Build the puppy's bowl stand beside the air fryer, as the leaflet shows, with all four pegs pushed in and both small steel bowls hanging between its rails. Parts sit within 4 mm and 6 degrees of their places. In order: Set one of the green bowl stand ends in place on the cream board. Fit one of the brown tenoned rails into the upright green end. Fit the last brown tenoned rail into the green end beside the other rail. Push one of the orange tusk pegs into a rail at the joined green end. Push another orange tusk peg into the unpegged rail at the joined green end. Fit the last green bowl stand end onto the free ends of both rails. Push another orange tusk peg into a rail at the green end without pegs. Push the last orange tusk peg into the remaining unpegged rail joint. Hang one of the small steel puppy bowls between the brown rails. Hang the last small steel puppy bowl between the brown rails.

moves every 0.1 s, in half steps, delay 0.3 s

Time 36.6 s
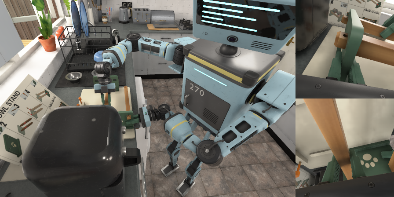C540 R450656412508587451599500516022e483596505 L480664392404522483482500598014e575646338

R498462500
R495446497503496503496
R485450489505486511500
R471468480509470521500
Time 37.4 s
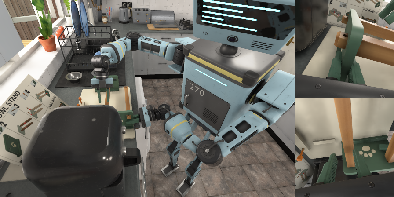C540 R447645409506589455596507527034e481593502 L480664392404522484483501599014e575646337

R439516459528426541500
R439516459530426538500
R439516461532426533500
R440514463534432529500
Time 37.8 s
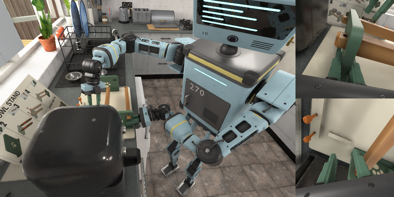C540 R435648401495595470566526571034e475591485 L480664392404522484483501599014e575646337

R444512462530442524500
R451512464525452519500
R459510473520464514500
R471506482512478507500
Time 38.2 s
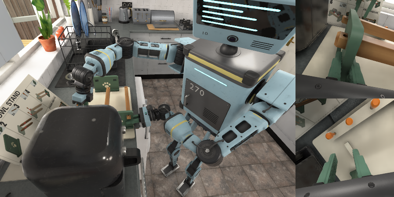C540 R422651392483598487514516598034e473591464 L480664392404522484483501599014e575646337

R488504493505490505500
hold
R499500502
hold
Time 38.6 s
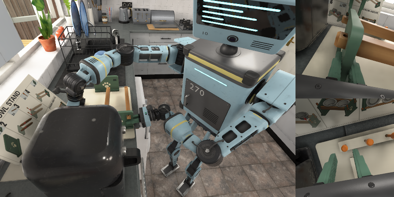C540 R413653386476597495485501599034e475593449 L480664392404522484483500599014e575646337

R496508499
R490524500
R490536500
R492538502
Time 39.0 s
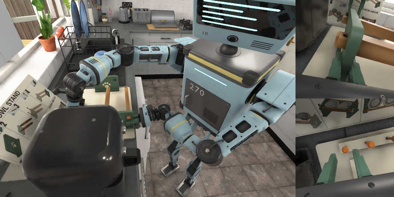C540 R413653386475597495484501599034e475593449 L480664392404522484483501599014e575646337

R498528500
R500514500
hold
hold
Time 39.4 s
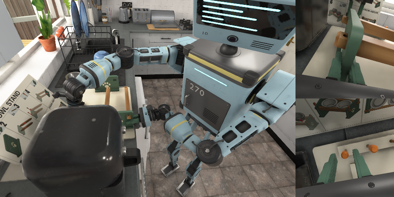C540 R411659386475597495484501599034e475596447 L480664392404522484483501599014e575646337

R500500500500500500466
hold
hold
hold
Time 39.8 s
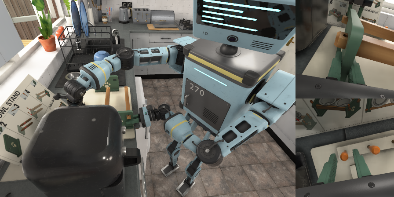C540 R411661386475597495484501599034e475597447 L480664392404522484483501599014e575646337

hold
hold
R500476498
R504452499500498500500
R524440498500492500500e496458528
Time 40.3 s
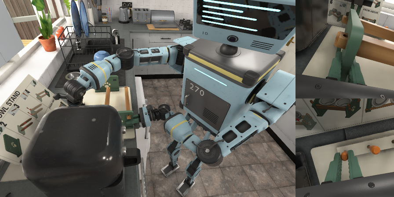C540 R411661386475597495484501599015e475597447 L480664392404522484483501599014e575646337

R547444497500486498500e496454544
R567444497500480498500
R583444495500474498500
R591442495500472498500
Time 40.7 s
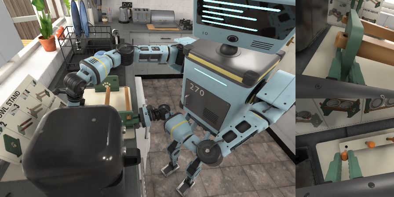C540 R415651386474596494480501598015e475592449 L480664392404522484483501599014e575646337

R591440495500472498500
R591440493500472498500
R589442494500472498500
R583456497500476498500
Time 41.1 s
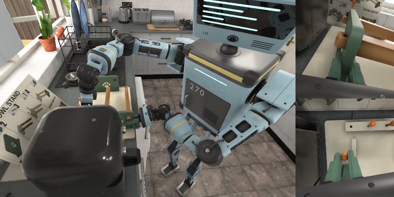C540 R432639385476596489462501593015e474584461 L480664392404522484483501599014e575646337

R571474498500482498500
R543508500
R515532501
R502530501
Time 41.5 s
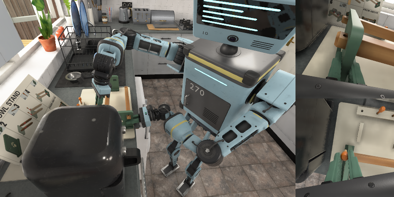C540 R451628384479596484446502584015e475578468 L480664392404522484483501599014e575646337

hold
R500500500
hold
hold
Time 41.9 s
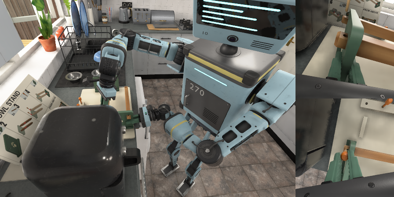C540 R455632384480597484444502583015e475579470 L480664392404522484483501599014e575646337

R499504502
R499508504
R499510506
R501510506502500501500
R501512506
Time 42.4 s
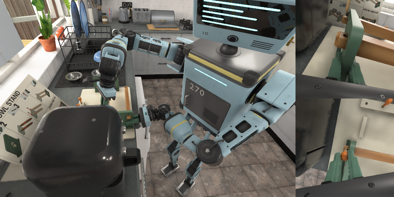C540 R454633385480597484444502583015e475580470 L480664392404522484483501599014e575646337

R500512502
R498512500
R498512500
R500512500
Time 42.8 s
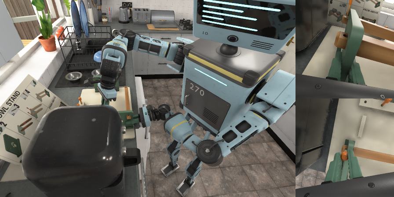C540 R455635386479597485444501583015e475580471 L480664392404522484483501599014e575646337

R500516500
R500518502e500500500
R500516502
R500512500
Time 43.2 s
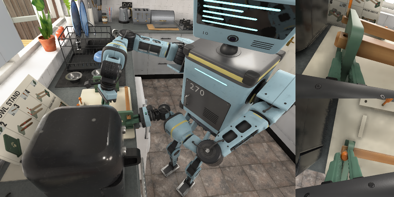C540 R455637386479596485444501583015e474581471 L480664392404522484483500599014e575646337

R500514500
R500516500
R500516500
R500514500
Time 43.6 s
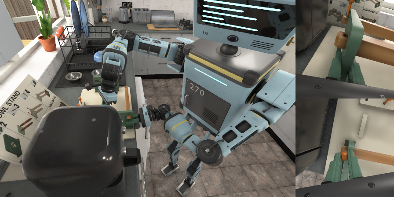C540 R455640386479597485444501583015e474582471 L480664392404522484483501599014e575646337

R500512500
R500510500
hold
hold
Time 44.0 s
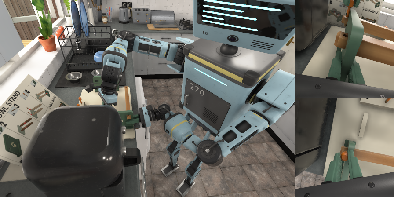C540 R455642386479597485444501583015e474583470 L480664392404522484483500599014e575646337

R500500500
hold
hold
hold
R500500500500500500517
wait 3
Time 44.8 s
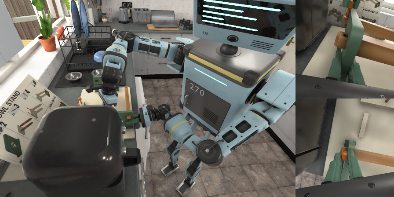C540 R455643386479597485444501583015e474583470 L480664392404522484483500599014e575646337

R498494500
R496472501
R485460506500504498500
R455482517501514496500
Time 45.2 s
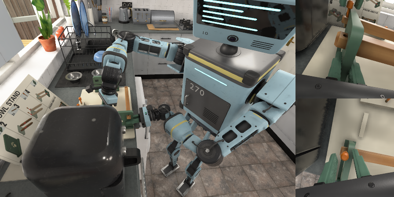C540 R455643386479597485444501583032e474583470 L480664392404522484483501599014e575646337

R424516528503522493503
R409534532503526493500
R407536532503528493500
R409538532503528495500
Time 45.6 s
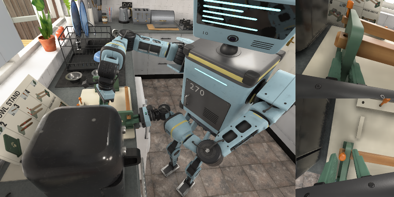C540 R450637387480597486448501585032e474582471 L480664392404522484483501599014e575646337

R411538531503528495500
R411536531503526497500
R417532530503522497500
R434526524502516500500
